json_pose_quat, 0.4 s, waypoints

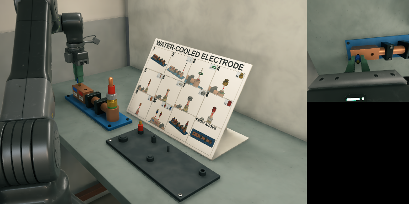R 555 522 93, 0 0 -100, -17 -99 0, 17. Base. Camera -155 -508 555, 68 60 -42, 66 -75 0
{"arm": {"position": [0.555, 0.522, 0.093], "rotation": [0.000, 0.996, -0.085, -0.001], "gripper": 0.017}, "base": [0.000, 0.000, 0.000]}

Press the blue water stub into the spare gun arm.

{"arm": {"position": [0.555, 0.522, 0.088], "rotation": [0.002, 0.996, -0.085, -0.001], "gripper": 0.000}}
